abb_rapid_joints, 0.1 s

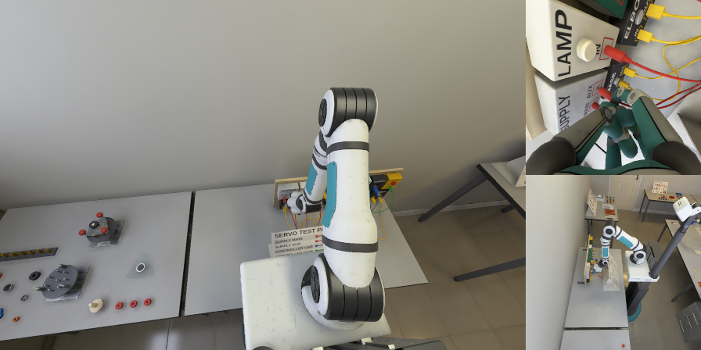R joints 10 50 134 -13 -35 -139, 488 -44 976, 50 4 -86, -68 63 -37, 20, tips 0 33 87, 9 -2 146, -9 -8 125, -6 9 147, 19 3 102. Torso joints 937. Base. Camera 14 176 1875, 59 -9 -80, -14 -99 0
MoveAbsJ [10.3,50.3,134.0,-13.1,-34.5,-139.2], vmax, fine, tool0;
g_MoveTo 20.5;
Set_thumb [0.0,32.5,87.1];
Set_index [8.8,-1.6,146.2];
Set_middle [-8.5,-8.0,125.0];
Set_ring [-5.7,8.8,147.3];
Set_little [18.5,3.4,102.1];
Set_torso [937.0];
Set_base [0.0,0.0,0.0];

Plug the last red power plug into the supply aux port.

MoveAbsJ [10.4,50.2,133.2,-13.3,-34.1,-139.0], vmax, fine, tool0;
g_MoveTo 18.6;
Set_thumb [0.0,28.0,99.9];
Set_index [-4.0,1.2,138.3];
Set_middle [-12.7,-17.9,109.7];
Set_ring [1.3,-2.1,140.4];
Set_little [19.9,6.1,92.9];
Set_base [0.1,0.0,0.0];
